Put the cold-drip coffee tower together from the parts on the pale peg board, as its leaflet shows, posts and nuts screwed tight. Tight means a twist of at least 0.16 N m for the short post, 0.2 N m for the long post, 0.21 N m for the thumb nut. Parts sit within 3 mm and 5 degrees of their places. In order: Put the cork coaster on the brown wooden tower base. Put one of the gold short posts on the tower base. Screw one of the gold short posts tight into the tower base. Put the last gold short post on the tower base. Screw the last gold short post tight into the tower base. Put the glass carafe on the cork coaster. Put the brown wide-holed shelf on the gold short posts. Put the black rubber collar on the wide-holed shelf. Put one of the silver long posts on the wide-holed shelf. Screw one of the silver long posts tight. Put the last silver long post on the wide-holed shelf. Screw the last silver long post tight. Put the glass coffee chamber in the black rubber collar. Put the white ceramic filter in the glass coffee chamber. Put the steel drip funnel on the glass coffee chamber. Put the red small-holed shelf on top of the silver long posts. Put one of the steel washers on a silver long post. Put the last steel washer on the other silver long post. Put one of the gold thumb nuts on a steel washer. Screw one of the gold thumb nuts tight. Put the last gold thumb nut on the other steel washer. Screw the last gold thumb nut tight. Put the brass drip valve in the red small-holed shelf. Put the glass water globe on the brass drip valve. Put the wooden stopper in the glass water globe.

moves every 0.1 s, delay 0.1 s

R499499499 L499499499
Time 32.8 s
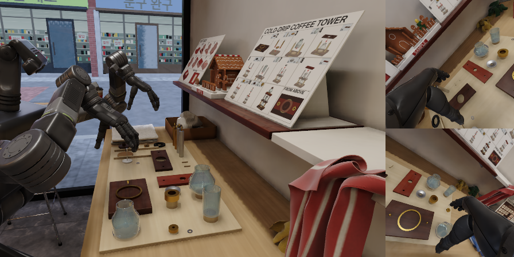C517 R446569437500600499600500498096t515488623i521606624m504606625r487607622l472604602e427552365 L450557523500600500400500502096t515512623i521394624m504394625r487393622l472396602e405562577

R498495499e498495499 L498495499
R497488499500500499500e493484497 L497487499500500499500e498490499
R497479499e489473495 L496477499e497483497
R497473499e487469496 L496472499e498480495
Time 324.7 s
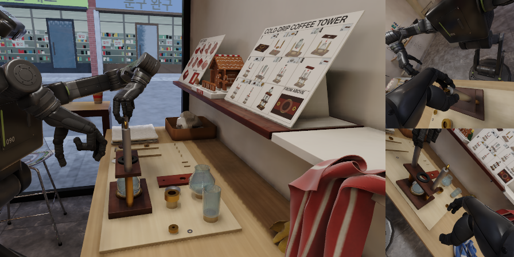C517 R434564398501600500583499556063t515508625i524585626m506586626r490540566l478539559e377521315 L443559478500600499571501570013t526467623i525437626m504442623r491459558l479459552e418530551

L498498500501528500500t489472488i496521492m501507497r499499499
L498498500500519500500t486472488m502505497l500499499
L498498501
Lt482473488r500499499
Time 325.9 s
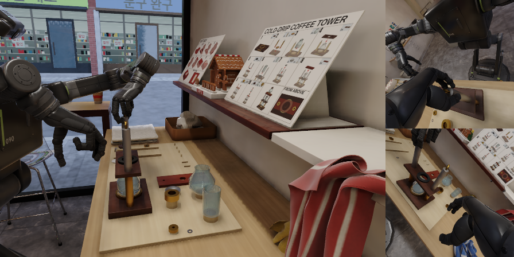C517 R434564398501600500583499556063t515508625i524585626m506586626r490540566l478539559e377521315 L442559478500600500552500585018t529470624i526435626m505439624r490459557l478458551e414530556

L500499501499467500500t493506501i499495500m501491501r500501504
L500499501499477500500t486498501i498507500m502495502r500501509l501502509
L500499500499488500500i498508499m502497501l501502508
Lt494494500i499508499m501499501
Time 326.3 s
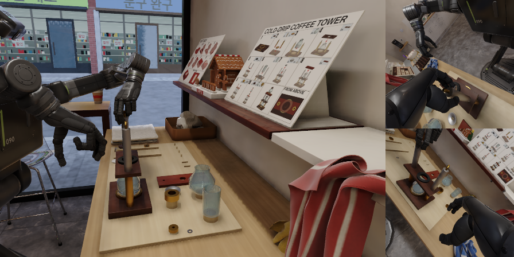C517 R434564398501600500583499556063t515508625i524585626m506586626r490540566l478539559e377521315 L442559478500600499520501598022t517472625i524437626m506432625r490460565l479461558e407529562

L499499500500499500500t498498499m499500500
Lt500486496i499507498m499506498r500500499l500500499
Lt502474491i498513496m499512496r500500497l500500497
L500499499500502500500t504466486i497517494m500514494l501500497
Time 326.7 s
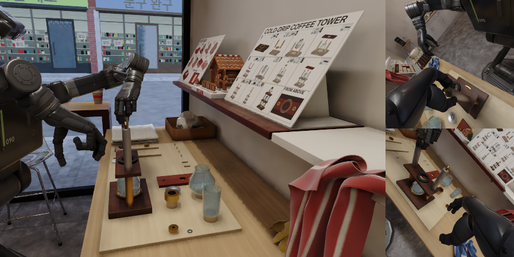C517 R434564398501600500583499556063t515508625i524585626m506586626r490540566l478539559e378521315 L442559478500600499519501598017t516470624i524438626m506437624r490460565l479461558e407529562

L500499499500512500500r500500497l501499497e507498494
L500499499500524500500i496518493m500510496r500500497
L499499499500529500500t502468486r500500497l500500498
L499499499500530500500r500500497l500500498
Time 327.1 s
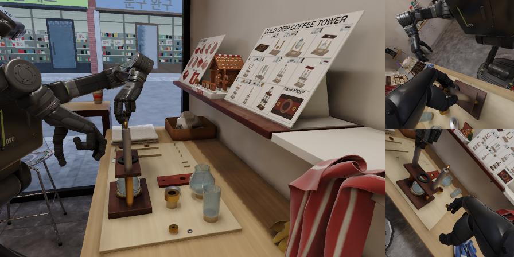C517 R434564398501600500583499556063t515508625i524585626m506586626r490540566l478539559e377521315 L442559478500600499545501589016t521469624i524437626m506439623r490460561l479460555e412529557

L499499499500530500500t497468486i497520492r500500497l500500498e519499479
L498499499500531500500
L498499500500531500500t492469487m501506497r500499498l500499498
L497499500501528500500
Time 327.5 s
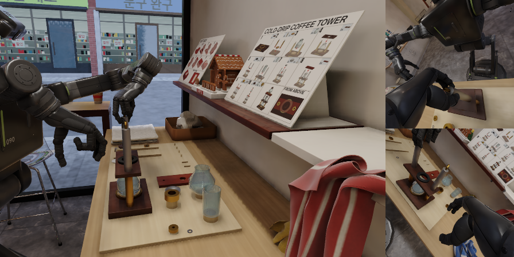C517 R435564398501600500583499556063t515508625i524585626m506586626r490540566l478539559e377521315 L443559478500600499578501562013t527467624i524436626m505442623r490460558l479460553e420530549

L497499501501518500500t487471487i497522492
Lt484471487r499499499l500499499
Lt482471487m501503499
hold
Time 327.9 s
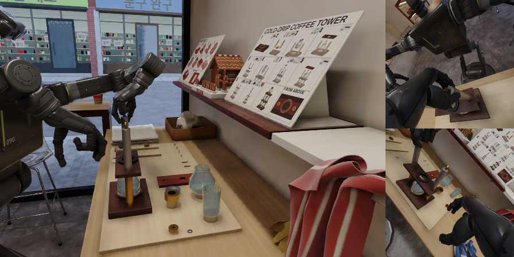C517 R434564398501600500583499556063t515508625i524585626m506586626r490540566l478539559e377521315 L443559477500600499587501550011t529466624i525437626m505443622r490459557l478458551e422530545

Lt488477491i497516495m501502499r500499499
Lt494492498i499506498m500500499r501500500
Lt500501500i500499500m500499500
Li500499500m500498500r500501501
Lt500501500i500497500m500498500
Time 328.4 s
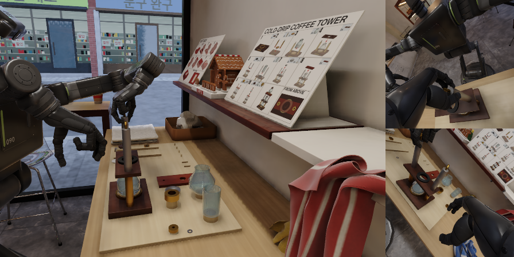C517 R434564398501600500583499556063t515508625i524585626m506586626r490540566l478539559e377521315 L442559478499600499587501549015t530468624i525436626m505441623r491459557l478458551e422530545

Lt500501500i500497500m500498500
Lt497506500i500494500m500494501r500500501l500501501
Lt492508500i499495499m501490501r500500502
Lt489506500i499498499m501491501r500499505l500502505
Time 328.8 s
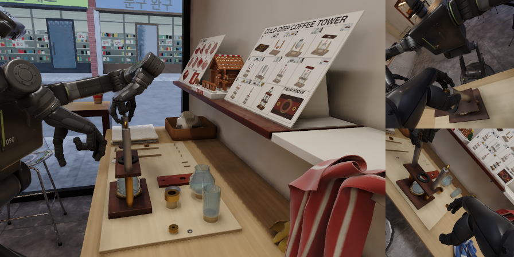C517 R434564398501600500583499556063t515508625i524585626m506586626r490540566l478539559e378521315 L442559478499600500587501549026t526473624i525430626m505434624r490459558l478459552e422530545

Lt491502500m501496501r500501504l500501504
L499497500t494500500m501500501r500500503l501502504
L499489501t496500500r500500502l501501503
L498480501r500500502e499487497
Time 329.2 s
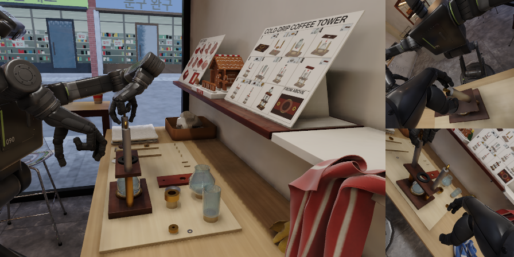C517 R434564398501600500583499556063t515508625i524585626m506586626r490540566l478539559e377521315 L442558478499600500587501549030t516476624i524430625m506431625r490459563l479462557e422530545

L498473501r500500502
L498470501r500500502l500500501
L499475500r500500502l500500501
L500481500
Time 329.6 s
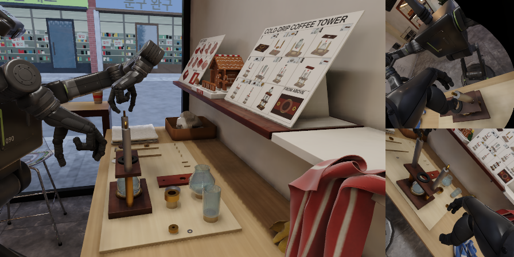C517 R434564398501600500583499556063t515508625i524585626m506586626r490540566l478539559e377521315 L442547478499600499587501549030t515476624i524430625m506431625r490460565l479462559e422524543

L500488500l500499501
L499494501
hold
hold
